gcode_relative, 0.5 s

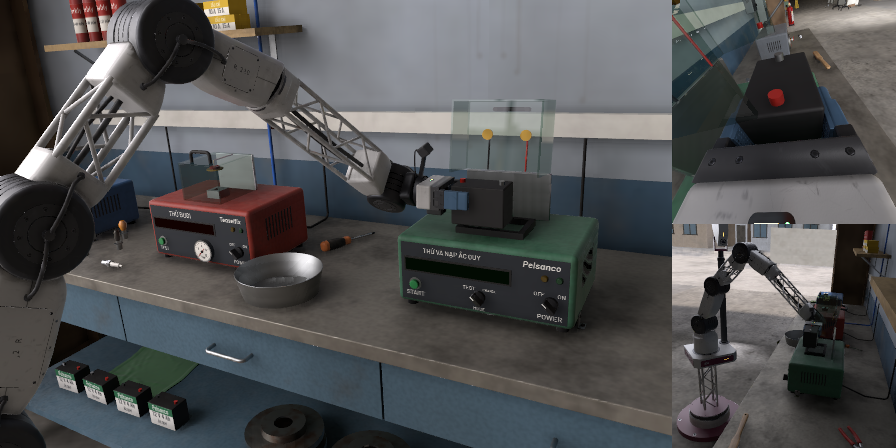R 943 304 1101, 71 -71 -2, -71 -71 0, 70. Camera 400 -825 1466, 20 93 -32, 97 -24 -7

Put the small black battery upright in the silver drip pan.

G91 G1 X-44.1 Y14.0 Z0.6 A0.0 B0.0 C0.0 S59.9
